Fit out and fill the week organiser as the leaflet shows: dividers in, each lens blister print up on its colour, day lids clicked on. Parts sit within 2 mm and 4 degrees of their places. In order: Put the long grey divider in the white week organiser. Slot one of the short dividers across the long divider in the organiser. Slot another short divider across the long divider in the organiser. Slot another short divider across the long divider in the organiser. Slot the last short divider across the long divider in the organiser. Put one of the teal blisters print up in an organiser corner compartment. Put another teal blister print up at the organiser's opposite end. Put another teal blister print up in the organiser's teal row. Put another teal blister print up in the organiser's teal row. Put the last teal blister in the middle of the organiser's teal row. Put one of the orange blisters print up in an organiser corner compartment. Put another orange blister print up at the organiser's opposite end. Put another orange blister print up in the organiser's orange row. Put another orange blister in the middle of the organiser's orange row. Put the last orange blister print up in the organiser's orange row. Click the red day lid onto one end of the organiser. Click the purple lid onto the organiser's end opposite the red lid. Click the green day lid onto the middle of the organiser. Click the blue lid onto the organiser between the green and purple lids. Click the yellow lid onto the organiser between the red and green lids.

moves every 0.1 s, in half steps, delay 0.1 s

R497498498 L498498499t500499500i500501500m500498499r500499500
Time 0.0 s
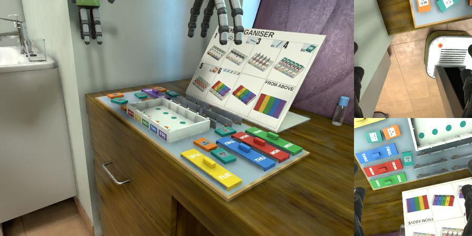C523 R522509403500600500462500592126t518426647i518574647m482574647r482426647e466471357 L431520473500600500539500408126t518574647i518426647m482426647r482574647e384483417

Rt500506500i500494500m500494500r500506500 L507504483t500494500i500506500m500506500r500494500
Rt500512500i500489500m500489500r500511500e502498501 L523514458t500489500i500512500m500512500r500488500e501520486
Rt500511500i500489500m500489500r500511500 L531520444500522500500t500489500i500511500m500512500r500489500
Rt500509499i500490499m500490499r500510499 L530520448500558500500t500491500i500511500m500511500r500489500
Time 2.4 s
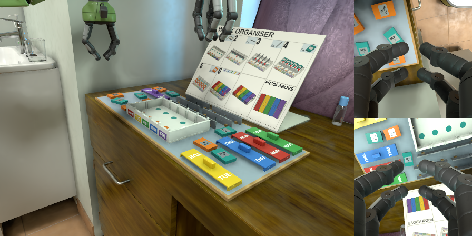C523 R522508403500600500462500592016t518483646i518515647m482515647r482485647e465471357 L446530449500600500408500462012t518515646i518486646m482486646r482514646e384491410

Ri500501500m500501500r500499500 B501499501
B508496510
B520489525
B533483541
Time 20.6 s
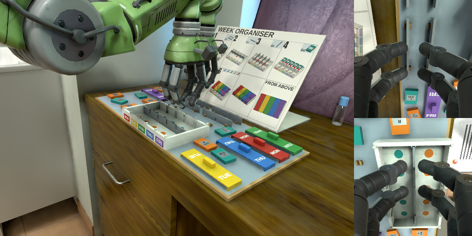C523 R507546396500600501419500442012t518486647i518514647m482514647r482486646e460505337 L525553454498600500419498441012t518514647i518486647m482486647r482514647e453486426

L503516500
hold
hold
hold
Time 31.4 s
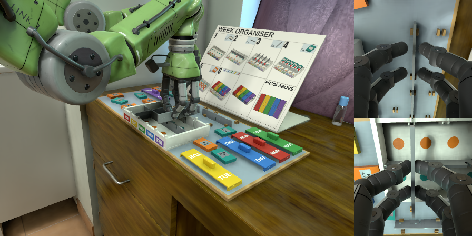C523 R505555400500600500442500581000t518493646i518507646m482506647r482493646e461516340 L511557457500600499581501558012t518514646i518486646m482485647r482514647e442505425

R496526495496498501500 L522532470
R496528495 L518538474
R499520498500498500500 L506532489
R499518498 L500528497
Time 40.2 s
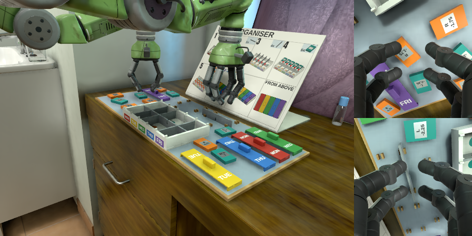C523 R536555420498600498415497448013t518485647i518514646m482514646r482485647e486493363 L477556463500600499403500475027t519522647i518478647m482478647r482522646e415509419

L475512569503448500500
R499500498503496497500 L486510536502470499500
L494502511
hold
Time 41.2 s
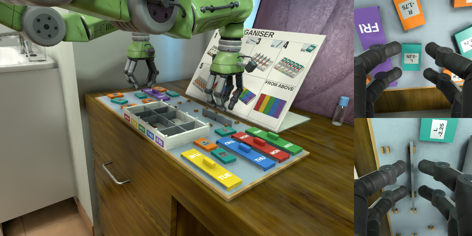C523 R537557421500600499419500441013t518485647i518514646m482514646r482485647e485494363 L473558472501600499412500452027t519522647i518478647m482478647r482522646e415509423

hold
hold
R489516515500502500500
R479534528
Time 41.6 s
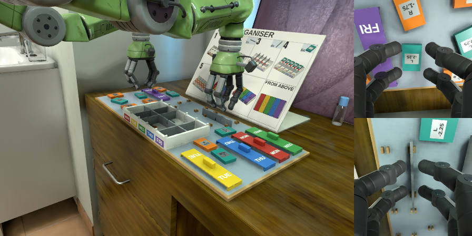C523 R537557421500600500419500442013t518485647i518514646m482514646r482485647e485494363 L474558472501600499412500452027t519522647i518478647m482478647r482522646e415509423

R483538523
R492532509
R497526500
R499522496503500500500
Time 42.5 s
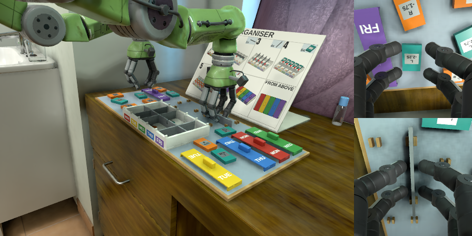C523 R534567425499600500418500442013t518485647i518514646m482514646r482485647e485497366 L474558472501600499412500452027t519522647i518478647m482478647r482522646e415509423

Rt500505500i500496500m500495500r500506500
Rt500505500i500496500
Rt500505500i500496500m500495500r500506500
Rt500505500i500496500m500495500r500506500
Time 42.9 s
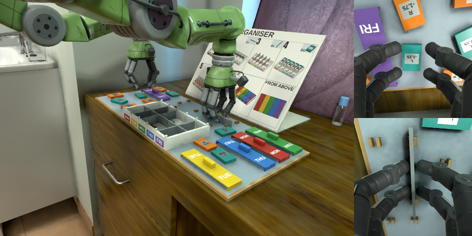C523 R534567425499600500418500442005t518490647i518511646m482510647r482490647e485497366 L474558472501600499412500452027t519522647i518478647m482478647r482522646e415509423

Rt500501500i500495500m500499500
Rt500505498i500494498m500493497r500507497
Rt500514493i500482491m500480490r500520489
Rt500522487i500471482m500469481r500531480
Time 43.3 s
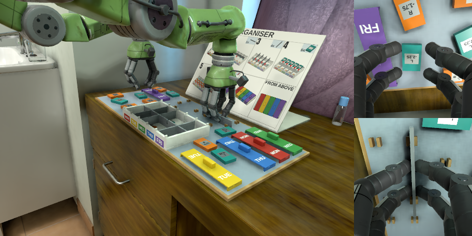C523 R534567425500600500418500442000t518492647i518508647m482509647r482493647e485497366 L474558472501600499412500452027t519522647i518478647m482478647r482522646e415509423

Rt500524485i500468478m500466477r500534476
R499496498i500468479r500533478
R499490498t500523486
R497478497500504500500m500467478
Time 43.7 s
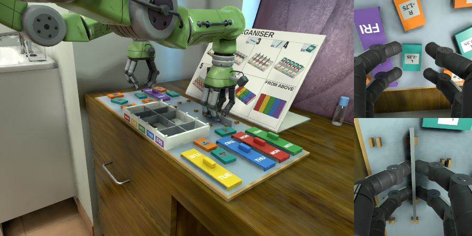C523 R534567425499600500419500442000t518494646i518507646m482508646r482494646e485497366 L474558472501600499412500452027t519522647i518478647m482478647r482522646e415509423

R492458494500522500500
R481442490499544498500
R456442480499572498500
R429452466500594500500
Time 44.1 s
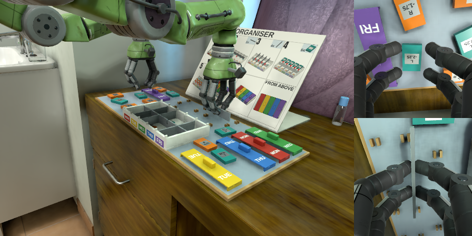C523 R532558424500600500408500460000t518494646i518507646m482507646r482494646e481497363 L474558472501600499412500452027t519522647i518478647m482478647r482522646e415509423

R410472456500606500500
R403488454498608501500
R403500454498608501500
R407504456500604503500
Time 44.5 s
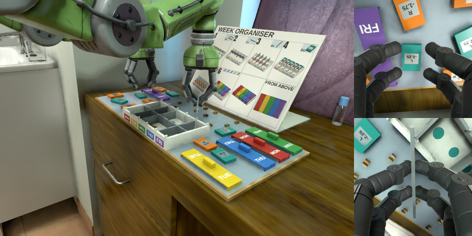C523 R516553417501600501403501522000t518494646i518507646m482507646r482494646e471503354 L474558472501600499412500452027t519522647i518478647m482478647r482522646e415509423

R418512463500592503500
R434516469500574503500
R463514482498544501500
R487506490498518501500
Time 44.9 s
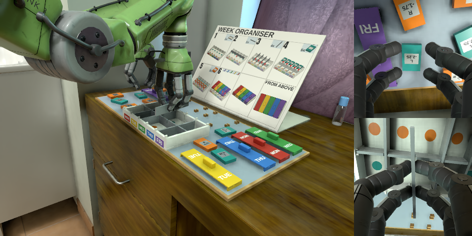C523 R500555409501600501436500577000t518494646i518507646m482507646r482494646e461511344 L474558472501600499412500452027t519522647i518478647m482478647r482522646e415509423

hold
R499500498498500501500
hold
R499498498
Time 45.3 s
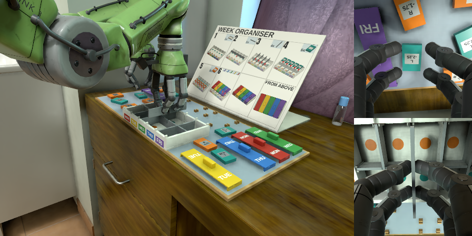C523 R498556408501600500442500582000t518494646i518507646m482507646r482494646e461511343 L474558472501600499412500452027t519522647i518478647m482478647r482522646e415509423

R499500498 L499502498
R499510496 L500516500501500502500
R499522493498500501500 L501530502
R499524493 L500534500501500502500
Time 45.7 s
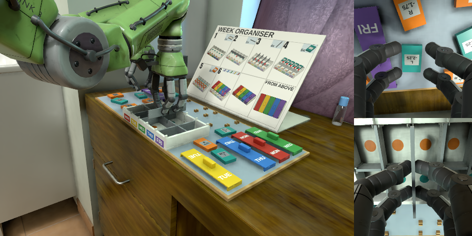C523 R498557408500600500442500581000t518494646i518507646m482507646r482494646e461512343 L474560472500600500412500452027t519522647i518478647m482478647r482522646e416509423

R500520497 L500528500
R499516498 L499520498
R499518498 L499512496
R499520498
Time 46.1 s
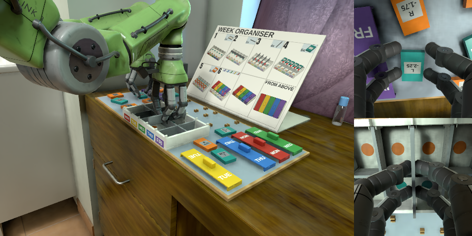C523 R498561408500600499442501581000t518494646i518507646m482507646r482494646e460514343 L474566473499600500412500452027t519522647i518478647m482478647r482522646e416511423

R499520498 L499500498
R499518498
R499512498
R500506497
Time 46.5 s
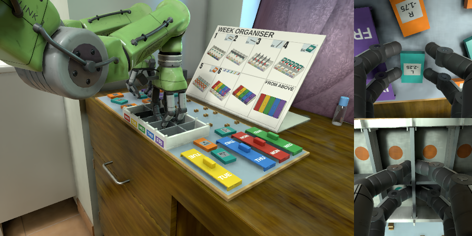C523 R498566408500600499442501581000t518494646i518507646m482507646r482494646e460515342 L474567473500600500412500452027t519522647i518478647m482478647r482522646e415511423

hold
hold
Rt500512494i500482491m500482491r500518491 Lt500494500i500505500m500505500r500496500
Rt500499500i500499500m500499500r500501500
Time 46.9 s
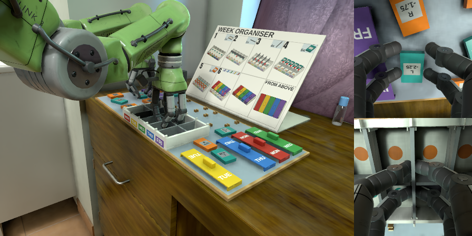C523 R498566408500600499442501581000t518494646i518507646m482507646r482494646e460515342 L474566473500600500412500452027t519522647i518478647m482478647r482522646e415511423

Ri500501500m500501500r500499500 Lt500494500i500505500m500505500r500496500
Rt500499500i500501500m500501500r500499500 Li500504500m500505500r500495500
Rt500499499i500501499m500501499r500499499
Rt500498500i500502500m500502500r500498500 Lt500497499i500505498m500506498r500496499
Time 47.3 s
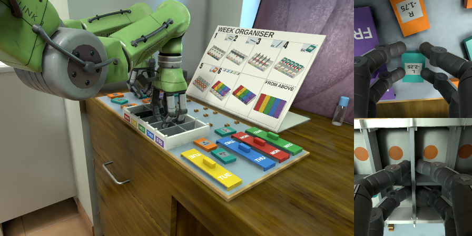C523 R498566408500600499442501581002t518491646i518510646m482510646r482491647e460515342 L474566473500600500412500452013t519514647i518485647m482484647r482518647e415511423

Rt500494500i500505500m500505500r500494500 Lt500500499i500501500m500502500r500496500
Rt500495500i500505500m500505500 Lt500501500m500502499r500495499
Rt500497500i500503500m500503500 Lm500503499r500494499
Lr500494499
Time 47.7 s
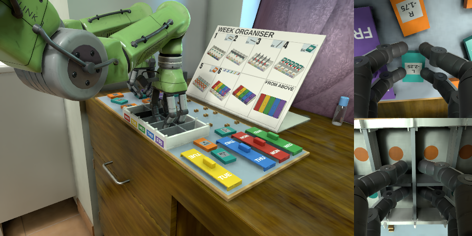C523 R498566408500600499442501581012t518486646i518514646m482514646r482487647e460516342 L474566473500600500412500452012t519514646i518486647m482484647r482518647e415511423

Lm500504499r500493499
hold
Lm500505499r500492498
hold
Lm500506498r500492497
Lm500507498r500491497
hold
Lm500508498r500490497
Lm500508497r500489496
Lm500509497
Lr500488496
hold
R502494499500496500500t500496501i500503501m500503501r500497500 Lm500510496r500487495
R508470491500480500500t500492501i500507501m500507501r500492500 L499494498
R517444477500460500500t500493500i500507500m500507500r500493500 L500484497500504500500m500511496r500486495
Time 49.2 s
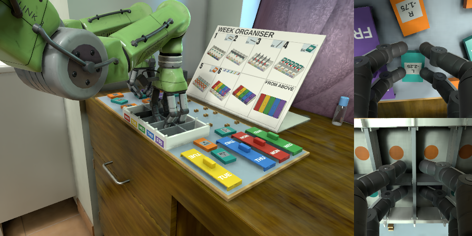C523 R499564407500600499438501578019t518482647i518517647m482517647r482483647e460515342 L474566472499600500412500452013t519515647i518486647m482483647r482517647e415511423

R542444448500434500500 L501460492500518500500
R567458419500412500500 L503442479499540498500m500512495r500486494
R583478400500400500500 L514438449499566498500m500513495r500485494
R586492397500398500500 L523452417500588500500
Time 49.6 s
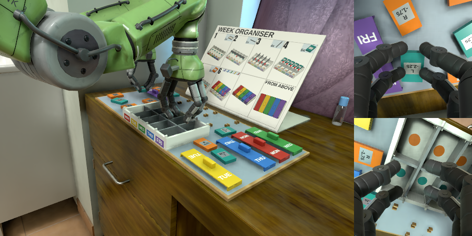C523 R509555396500600500409500542028t518478646i518522646m482522647r482478647e461510338 L474558470500600500405500469013t519515647i518486647m482482648r482516647e415509422

R587500396499398498500 L529472396500598500500m500515495r500485494
R587504399499400498500 L531488389498602501500m500515494
R573510413499412498500 L531498389498602501500m500516494r500484494
R556516433499432498500 L529502393498598501500
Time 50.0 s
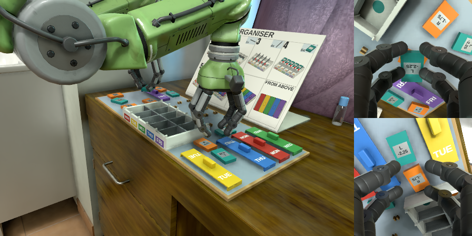C523 R526556376500600501404500473028t518478646i518522646m482522647r482478647e463506332 L480553449500600501407500536013t519515647i518486647m482482648r482516647e414509415

R531512463499460498500 L525510407497586500500m500517493r500484493
R511504485499484498500 L518514429497568500500m500518493r500483493
L509512461497538500500
L501504486499514498500m500519492
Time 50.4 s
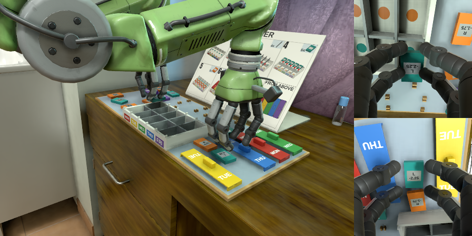C523 R532558369500600500413500450028t518478646i518522646m482522647r482478647e466505331 L485555432500600500442500581013t519515647i518486647m482482648r482516647e414512409

L499500498
Lm500520491r500482492
R497502500 L497502500
R497518500 L497510503m500521491r500481492
